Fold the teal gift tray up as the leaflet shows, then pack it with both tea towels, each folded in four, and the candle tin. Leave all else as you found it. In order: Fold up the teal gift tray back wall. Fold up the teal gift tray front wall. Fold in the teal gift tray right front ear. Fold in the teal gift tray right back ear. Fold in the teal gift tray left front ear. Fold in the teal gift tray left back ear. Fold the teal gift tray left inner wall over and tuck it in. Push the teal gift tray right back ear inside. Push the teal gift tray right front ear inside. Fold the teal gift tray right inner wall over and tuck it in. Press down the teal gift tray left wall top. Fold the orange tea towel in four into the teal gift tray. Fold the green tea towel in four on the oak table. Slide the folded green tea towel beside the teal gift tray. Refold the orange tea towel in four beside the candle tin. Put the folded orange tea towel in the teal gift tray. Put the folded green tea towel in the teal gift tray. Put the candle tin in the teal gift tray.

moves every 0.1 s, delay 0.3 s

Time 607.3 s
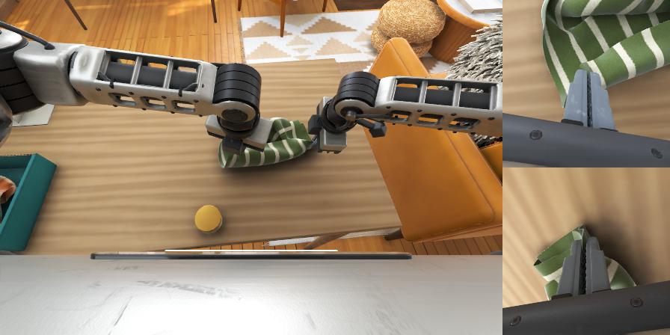C563 R545623326498597522493522403003e609550283 L496609314497597524595510471002e427547302 E500563

R502504490503503501500 L501514483503498500500
R501504490503503501500 L502515483503499500500
R501502491503503501500 L502515482503498500500
R501501492502503502500 L502515480503498500500
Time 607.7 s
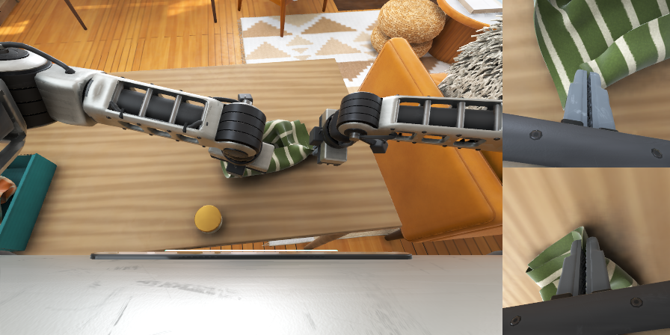C563 R546625321497596527489527404003e611551280 L497616307496596528596511473002e428552301 E500563

R501501493502503502500 L502516480502498500500e509512496
R500501493502503501500 L502515481502498500500
R500501495 L501509488
hold
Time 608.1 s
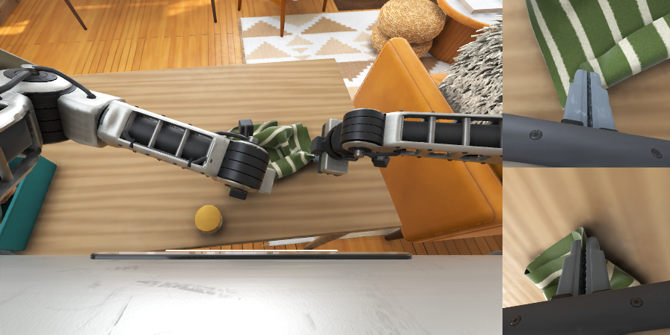C563 R546626317497595531484530406003e613553277 L498622299496595532596512476002e431558299 E500563

hold
hold
hold
hold
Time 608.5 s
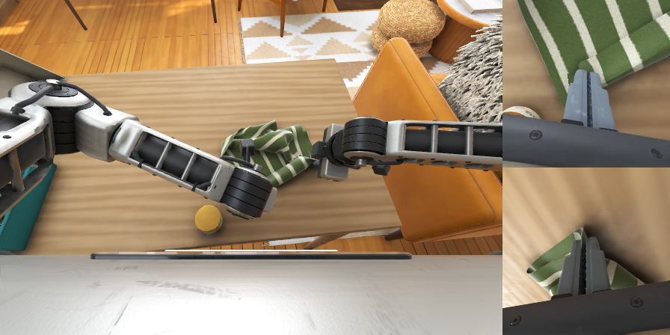C563 R546626315497594533481532407003e614553275 L499626293495594534597513478002e434562298 E500563

hold
R500499500500500500517
R500499500500500500540
R502497500500500500540
R503494500500500500515
R505492500497499499500
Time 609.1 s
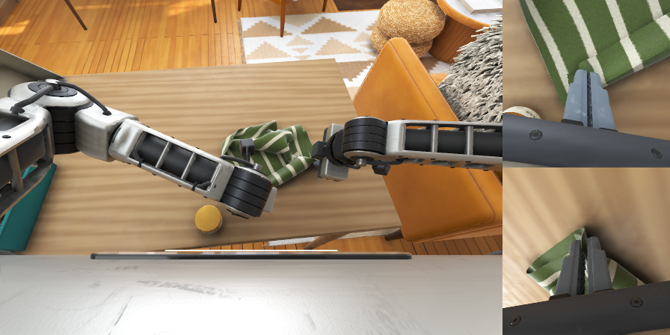C563 R546626315497594533481532407021e614553275 L499626293495594534597513478002e434562298 E500563

R506490500494498499508
R508487498489497498500e503484506
R509483497486495497500
R507483496485494497500
